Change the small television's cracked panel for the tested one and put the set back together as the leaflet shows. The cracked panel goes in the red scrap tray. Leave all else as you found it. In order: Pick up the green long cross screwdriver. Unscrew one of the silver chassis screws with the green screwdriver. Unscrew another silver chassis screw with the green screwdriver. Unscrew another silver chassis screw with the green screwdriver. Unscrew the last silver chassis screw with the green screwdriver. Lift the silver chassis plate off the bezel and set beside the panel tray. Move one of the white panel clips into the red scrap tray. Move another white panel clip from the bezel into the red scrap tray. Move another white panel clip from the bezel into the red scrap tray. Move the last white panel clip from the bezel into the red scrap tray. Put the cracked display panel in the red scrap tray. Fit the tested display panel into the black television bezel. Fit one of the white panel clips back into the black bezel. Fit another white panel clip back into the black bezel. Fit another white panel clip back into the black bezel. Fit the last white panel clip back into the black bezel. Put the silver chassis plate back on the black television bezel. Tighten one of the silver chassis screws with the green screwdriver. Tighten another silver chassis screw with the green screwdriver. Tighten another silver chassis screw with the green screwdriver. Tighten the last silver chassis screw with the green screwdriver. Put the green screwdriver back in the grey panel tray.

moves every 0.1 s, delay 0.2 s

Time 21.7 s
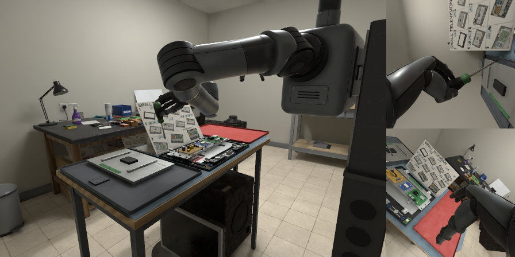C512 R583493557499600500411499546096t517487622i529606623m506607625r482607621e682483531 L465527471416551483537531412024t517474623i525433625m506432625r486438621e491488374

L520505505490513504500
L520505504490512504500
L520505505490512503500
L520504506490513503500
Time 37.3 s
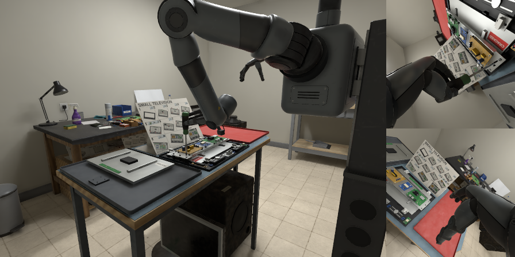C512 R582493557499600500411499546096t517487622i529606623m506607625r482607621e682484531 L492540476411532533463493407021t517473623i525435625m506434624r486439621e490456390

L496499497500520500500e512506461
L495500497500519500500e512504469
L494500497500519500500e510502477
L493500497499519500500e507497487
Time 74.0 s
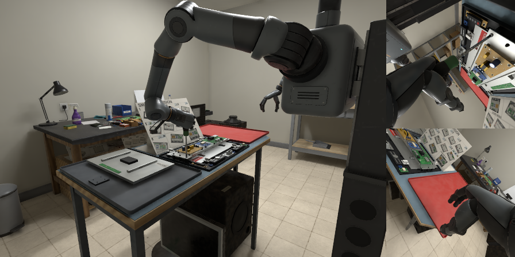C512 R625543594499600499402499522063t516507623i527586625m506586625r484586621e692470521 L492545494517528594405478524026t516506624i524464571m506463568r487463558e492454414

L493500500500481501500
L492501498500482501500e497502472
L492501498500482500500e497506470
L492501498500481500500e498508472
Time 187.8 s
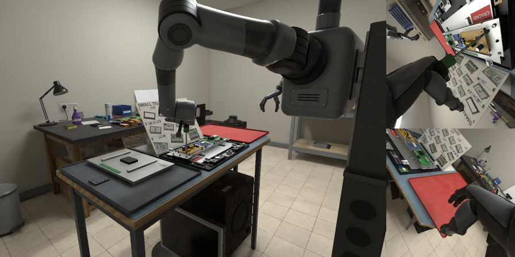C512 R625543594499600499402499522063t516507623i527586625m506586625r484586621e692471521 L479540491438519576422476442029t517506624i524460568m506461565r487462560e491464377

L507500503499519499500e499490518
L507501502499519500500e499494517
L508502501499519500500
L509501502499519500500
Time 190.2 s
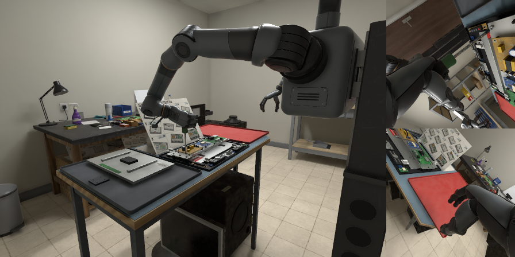C512 R625543595499600499402499522063t516507623i527586625m506586625r484586621e692471521 L502541488578519560444476580029t517506624i524460568m506461565r487462560e495466430

hold
L501500500499500500500
L502501499
L502502499
L501502499
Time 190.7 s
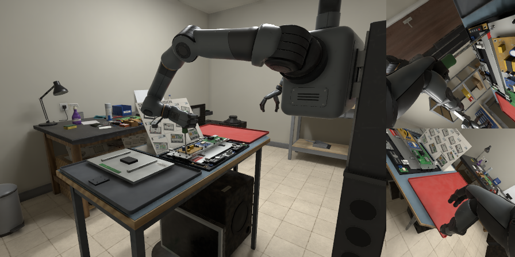C512 R625543594499600499402499522063t516507623i527586625m506586625r484586621e692471521 L502541488578519560445477580029t517506624i524460568m506461565r487462560e496466430

L500502500
L500502500
L500503500
L500503500
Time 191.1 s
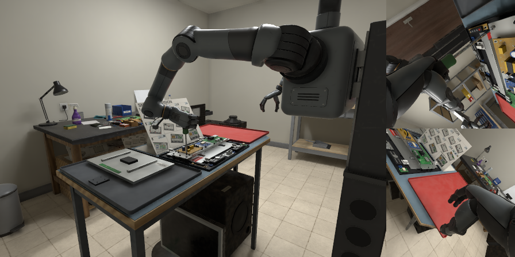C512 R625543594499600499402499522063t516507623i527586625m506586625r484586621e692471521 L503542488578520559445477580029t517506624i524460568m506461565r487462560e496467430

L500503500
L499504500
L498503500500496500500
L498501502500491500500
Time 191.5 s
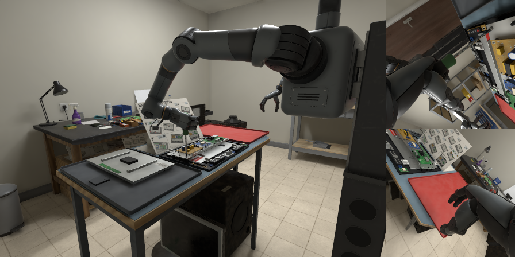C512 R625543594499600499402499522063t516507623i527586625m506586625r484586621e692471521 L503544488578520559445477580029t517506624i524460568m506461565r487462560e496468431

L496501504500486500500
L494501505500482500500
L494502505500481499500
L494502504500481499500
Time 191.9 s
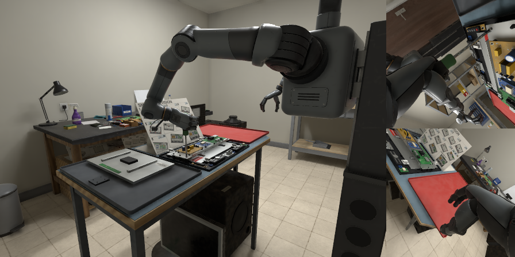C512 R625543594499600499402499522063t516507623i527586625m506586625r484586621e692471521 L501544490570520568435477573029t517506624i524460568m506461565r487462560e494466427

L493502504500481500500
L492502504501481500500
L491502503501481499500
L491501502501481499500
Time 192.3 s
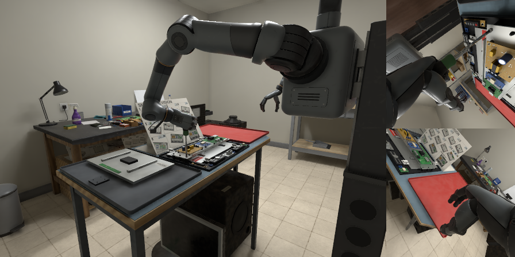C512 R625543594499600499402499522063t516507623i527586625m506586625r484586621e692471521 L498544493548521585418477552029t517506624i524460568m506461565r487462560e492461420

L491501501501481499500
L492502501501481500500
L492501501500481500500
L491501500500481500500e496500472
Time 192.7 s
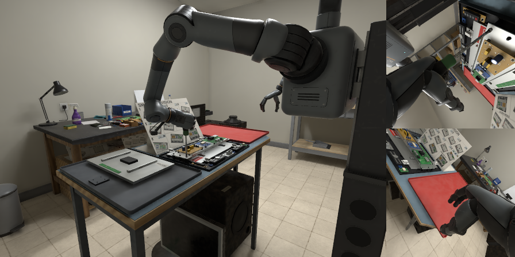C512 R625543594499600499402499522063t516507623i527586625m506586625r484586621e692471521 L493544494522520595406477526029t517506624i524460568m506461565r487462560e491457412

L491501500501481500500e496503470
L491501499501481500500e497505471
L492501499501481500500e498507471
L492501498501481500500e499508473
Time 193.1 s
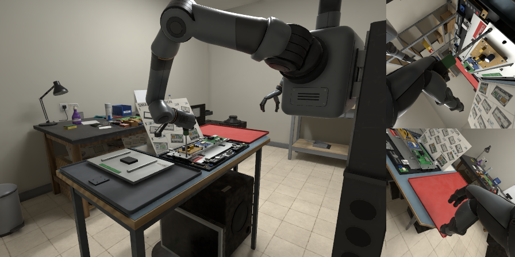C512 R625543594499600499402499522063t516507623i527586625m506586625r484586621e692471521 L488544495494521598403477498029t517506624i524460568m506461565r487462560e490456401

L492501498501481500500
L492501497501481500500
L492501496501481500500
L492500496501481500500
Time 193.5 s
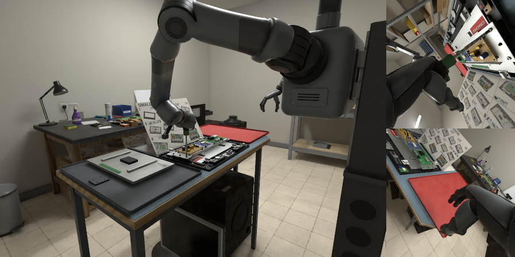C512 R625543594499600499402499522063t516507623i527586625m506586625r484586621e692471521 L484544494466521592407477471029t517506624i524460568m506461565r487462560e489458390

L493500496501481500500
L494500496501481501500
L495500495501481501500
L495499494501482500500e501515491
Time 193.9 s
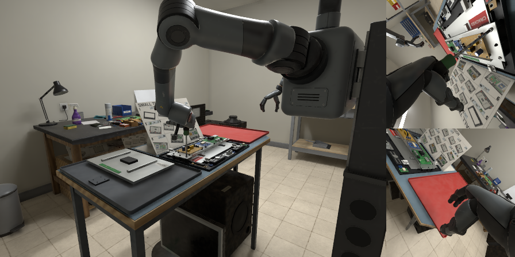C512 R625543594499600499402499522063t516507623i527586625m506586625r484586621e692471521 L480544492441521578419478446029t516506624i524460568m506461565r487462560e490465380

L494499493501481500500e499507499
Re501500499 L493499493501480501500
L495500493500480501500
L497500493500482501500
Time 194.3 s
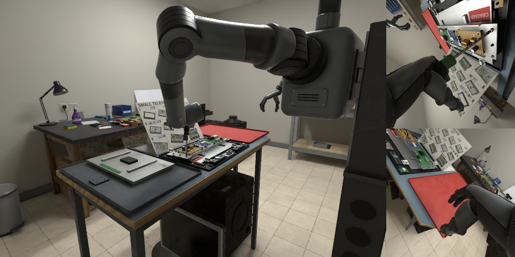C512 R625543594499600499402499522063t516507623i527586625m506586625r484586621e692471521 L476544489422521559437478425029t517506624i524460568m506461565r487462560e490471375

L498500495500488501500
hold
hold
hold
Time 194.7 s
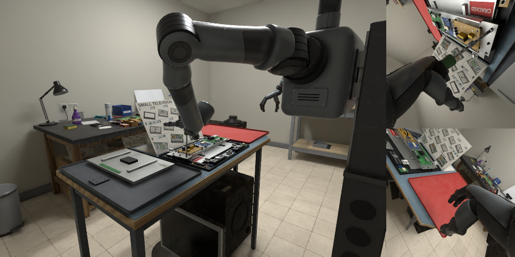C512 R625543594499600499402499522063t516507623i527586625m506586625r484586621e692471521 L474544485410520539457477413029t517506624i524460568m506461565r487462560e489473378

L498500496501492500500
L496501493501484500500e497505514
L497501493500481500500e496506519
L498501492499481501500e496508519
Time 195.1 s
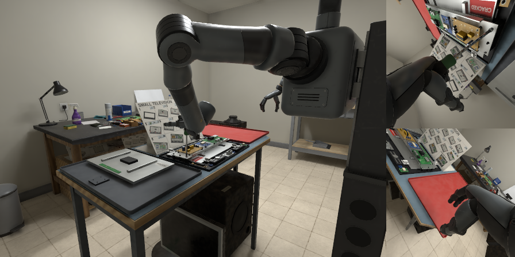C512 R625543594499600499402499522063t516507623i527586625m506586625r484586621e692471521 L474544484408520534462478410029t517506624i524460568m506461565r487462560e489474379

L499501492499481501500e496509520
L500501492500480500500
L500501491500480500500
L501501491500480501500
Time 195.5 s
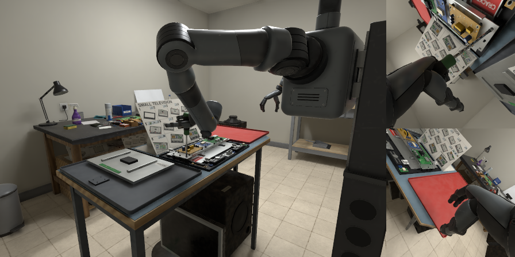C512 R625543594499600499402499522063t516507623i527586625m506586625r484586621e692471521 L473544480402520508488477403029t517506624i524460568m506461565r487462560e487477387

L502501492500481501500
L503501492500481501500
L502501492499480501500
L502501492499480500500e502512522
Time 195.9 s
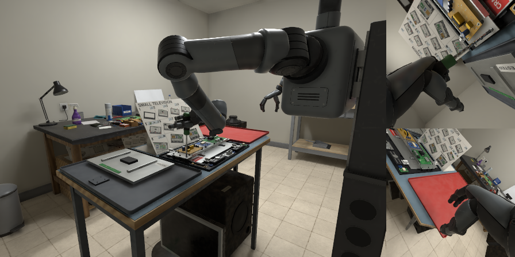C512 R625543594499600499402499522063t516507623i527586625m506586625r484586621e692471521 L473544475404521480516478404029t517506624i524460568m506461565r487462560e487482395

L503501493500480500500e503511521
L504501493500481501500e504513519
L504501494500484501500
L504501496499487500500e503508515
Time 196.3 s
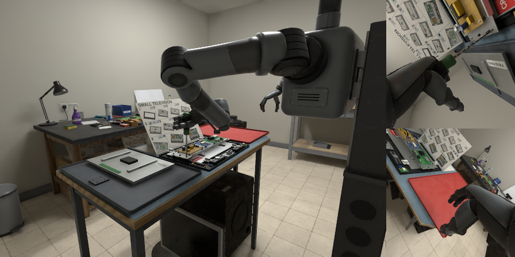C512 R625543594499600499402499522063t516507623i527586625m506586625r484586621e692471521 L475544470414521453543477412029t517506624i524460568m506461565r487462560e487487403

L504502498499488500500e503479530
Re500498499 L504501497500485500500e506456542
L504500494500482501500e511455543
Re501503499 L505500494500480501500e514468537
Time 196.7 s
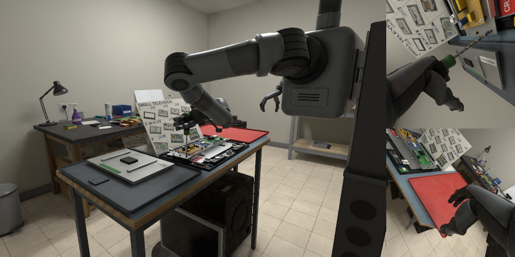C512 R625543594499600499402499522063t516507623i527586625m506586625r484586621e692471521 L477544468426521436560477423029t517506624i524460568m506461565r487462559e489487411

L505500495500480500500e514478531
L506501495500480499500e514484526
L506501495500481500500e514487524
L508500496500481500500e513490521
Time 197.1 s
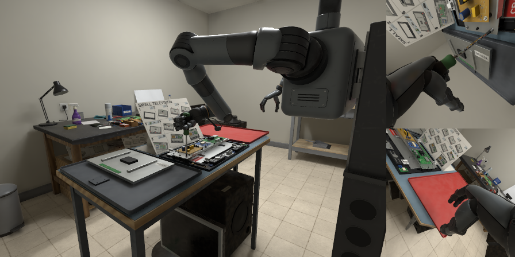C512 R625543594499600499402499522063t516507623i527586625m506586625r484586621e692471521 L480544465446520418579478443029t517506624i524460568m506461565r487462559e494472427

L509500497500480500500e513492520
Re501503499 L508500498500481500500e513495518
L508499498500481500500e512496515
L507499499500481500500e511497514
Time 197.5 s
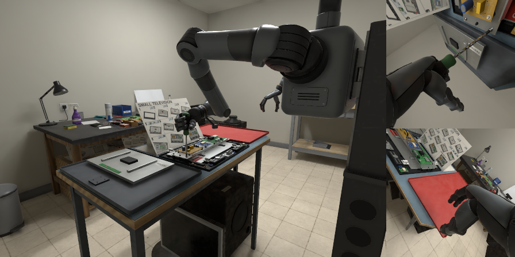C512 R625543594499600499402499522063t516507623i527586625m506586625r484586621e692470521 L484544462472520406592478468029t517506624i524460568m506461565r487462559e499467436

L507499501500481500500e511498514
L507499501500481500500e511499513
L508499500500481500500e511499512
L508499501500481500500e511500512
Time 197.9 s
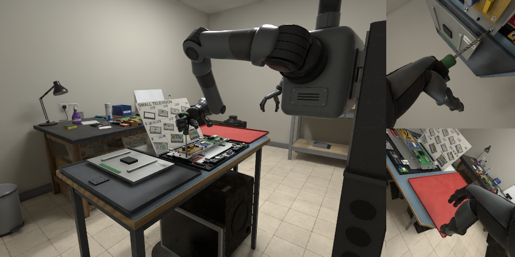C512 R625543594499600499402499522063t516507623i527586625m506586625r484586621e692470521 L489544462500520402597478496029t517506624i524460568m506461565r487462559e504466443

L507499503501482500500e512500512
L507499503501482500500e512500512
L507499502501481500500e511501511
L506500502500482500500e512503511
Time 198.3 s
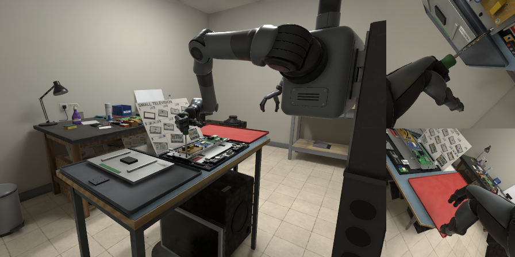C512 R625543594499600499402499522063t516507623i527586625m506586625r484586621e692471521 L493544463528520406595477523029t517506624i524460568m506461565r487462559e509466448

L506501502500484500500e512504511
L505501502500487500500e511503509
L504501502500490500500e508503507
Re501502499 Le504502504
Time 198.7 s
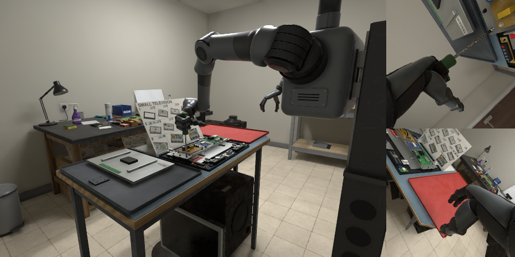C512 R625543594499600499402499522063t516507623i527586625m506586625r484586621e692471521 L498544464552520417585477548029t517506624i524460568m506461565r487462559e514467453

L500500500500499500500
hold
L500500500500500500500
hold
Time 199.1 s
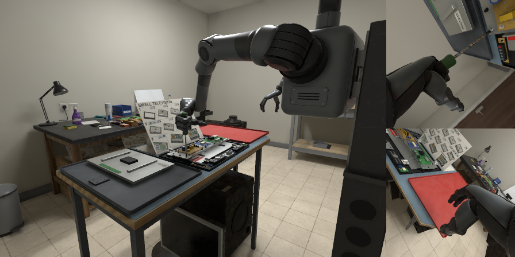C512 R625543594499600499402499522063t516507623i527586625m506586625r484586621e692471521 L499544465559520422580477555029t517506624i524460568m506461565r487462559e517467455

hold
L500499500
L499498500
L499496500
L499496499500502500500
L498496498500506500500
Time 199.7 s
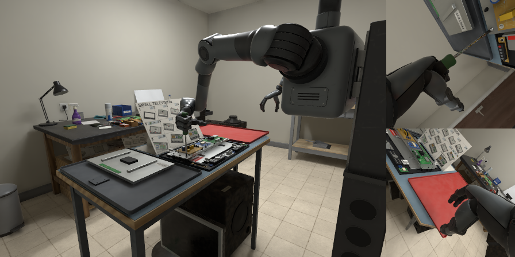C512 R625543594499600499402499522063t516507623i527586625m506586625r484586621e692471521 L499544465559520422580477555029t517506624i524460568m506461565r487462559e517467455

L496497497500511500500
L494498496500516500500e508486503
L493499497500519500500e510484503
L492499498501519500500e509485502
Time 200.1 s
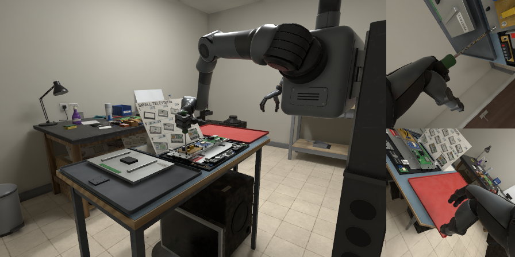C512 R625543594499600499402499522063t516507623i527586625m506586625r484586621e692471521 L497542464552519417585477548029t517506624i524460568m506461565r487462559e517464455

L492499498501519500500
L492498498500519501500
L492499498500519501500
L492500498500519500500
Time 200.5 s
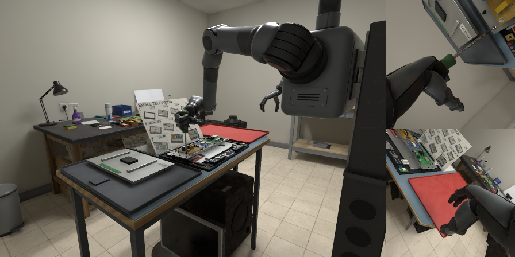C512 R625543594499600499402499522063t516507623i527586625m506586625r484586621e692471521 L493542462527520406595477522029t517506624i524460568m506461565r487462559e521458456

L492500500500519500500e496488493
L493500501501519500500e494490492
L492502501501519499500e493491492
L492501502500519500500e492492491
